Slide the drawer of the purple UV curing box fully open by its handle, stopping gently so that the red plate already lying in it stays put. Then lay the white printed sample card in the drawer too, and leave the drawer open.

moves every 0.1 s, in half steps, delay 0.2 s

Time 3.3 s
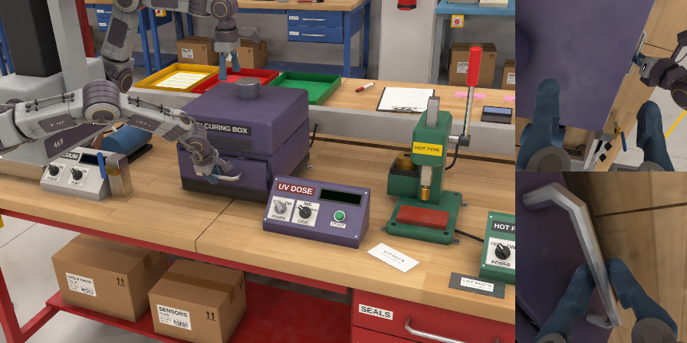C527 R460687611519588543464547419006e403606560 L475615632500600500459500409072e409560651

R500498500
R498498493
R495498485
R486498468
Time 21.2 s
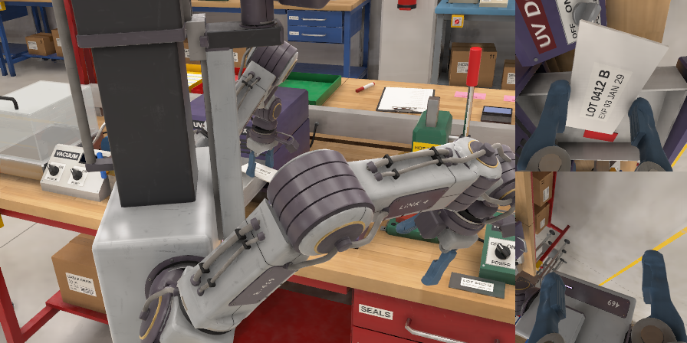C527 R552624419461586534525545414072e512570369 L491665579487598513430500429055e504575520

L374504560500496500500
L388520551
L408542542
L437570529501498501500
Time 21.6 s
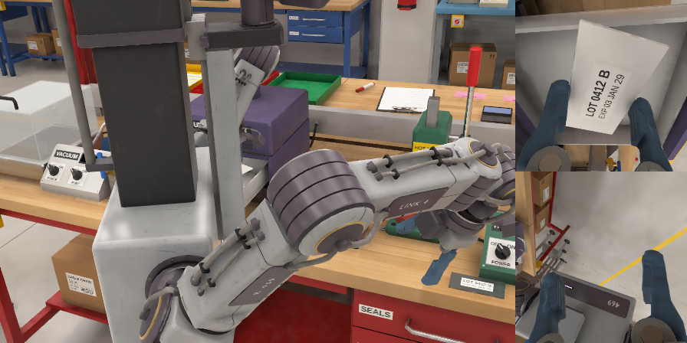C527 R552624419461586534525545414072e512570369 L470665589487598512431500427055e495577531

L464592518
L483598509501498501500e484552546
L494594503
L500576500
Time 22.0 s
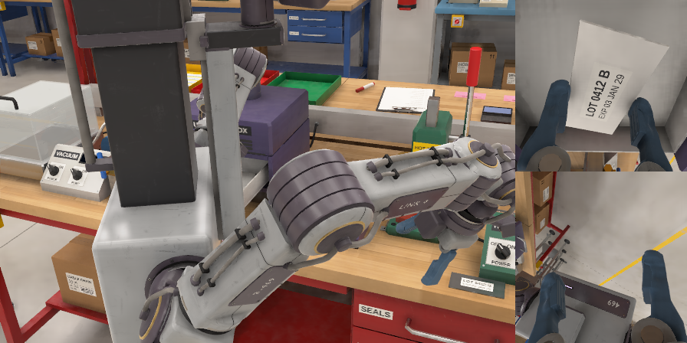C527 R552624419461586534525545414072e512570369 L460676593486598512432499427055e489584542

L501556499
L503536500
L501522501501500499515
L501510501501500499510
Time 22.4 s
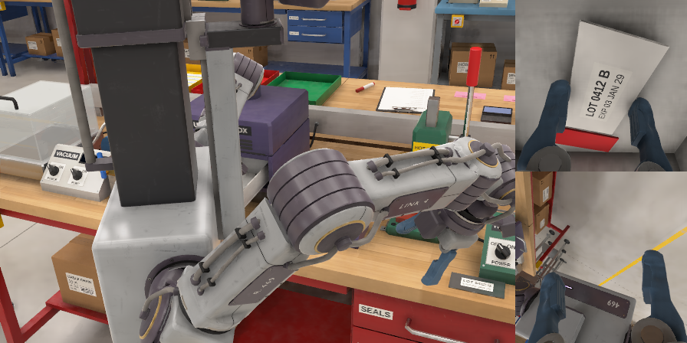C527 R552624419461586534525545414072e512570369 L459688594486598512432499426055e487591547

hold
hold
hold
hold
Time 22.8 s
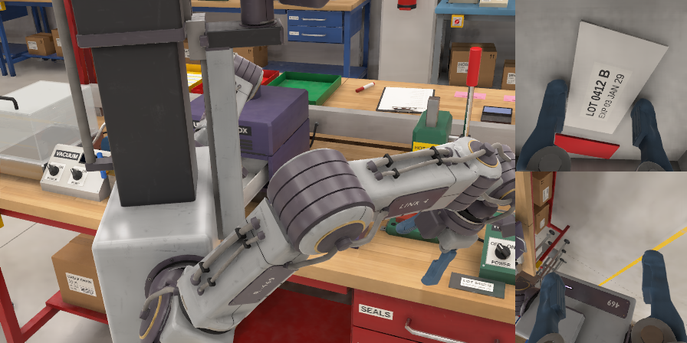C527 R552624419461586534525545414072e512570369 L459690594486598513433500426064e486592548

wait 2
L500486500
L500470500
L500438500
L499410499
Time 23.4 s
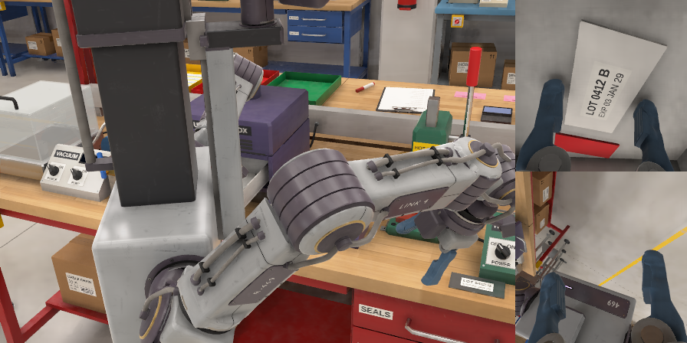C527 R552624419461586534525545414072e512570369 L460689594486598513433500426065e486592548

L497386494
L495374490499500501507
L494372486e500432442
L492380485
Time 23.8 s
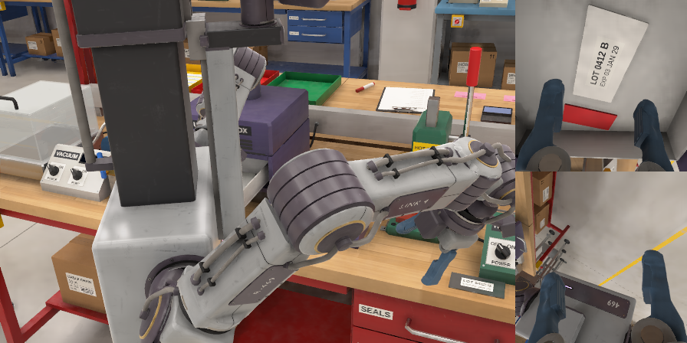C527 R552624419461586534525545414072e512570369 L459675593486598513432501426065e488585543

L494404486
L494432489
L496462493
hold
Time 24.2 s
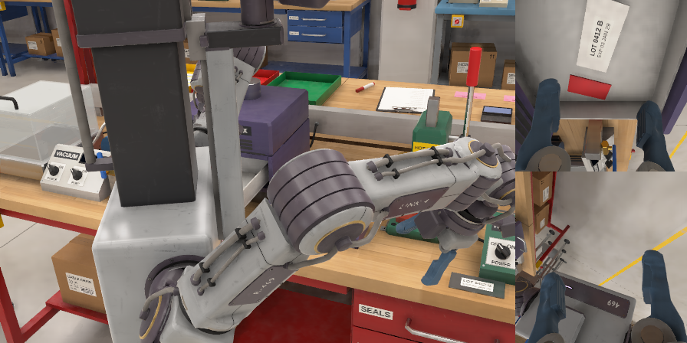C527 R552624419461586534525545414072e512570369 L458656591486598513432500426072e488575534

hold
hold
L500498500
hold
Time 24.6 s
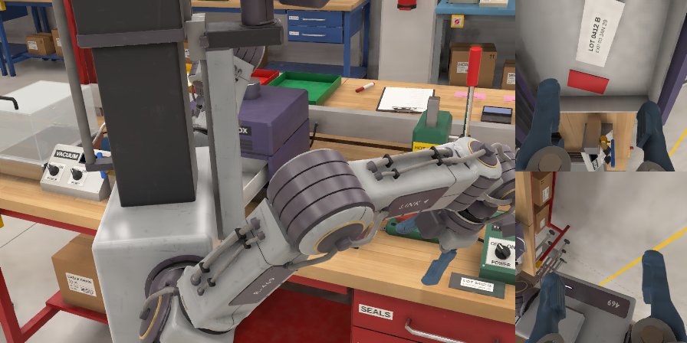C527 R552624419461586534525545414072e512570369 L458653590486598513432500426072e488573532

hold
hold
hold
hold
